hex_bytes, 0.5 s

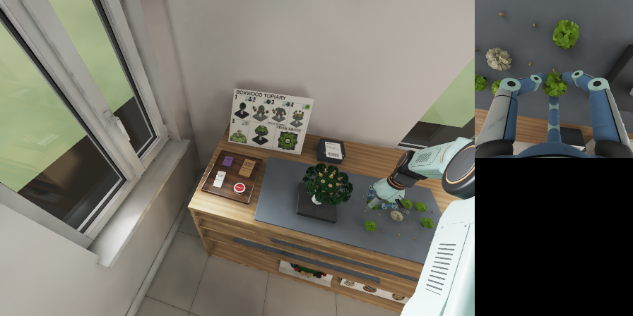R 557 710 383, 1 100 0, -86 1 50, 31, tips 0 -21 146, 21 12 146, -22 13 147. Base. Head 15 48. Camera 1570, 0 74 67, 100 0 0

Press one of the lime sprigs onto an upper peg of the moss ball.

86C95A38B8AA88B7B4E438008008007F27F27FE80F7F27E9800800800800800
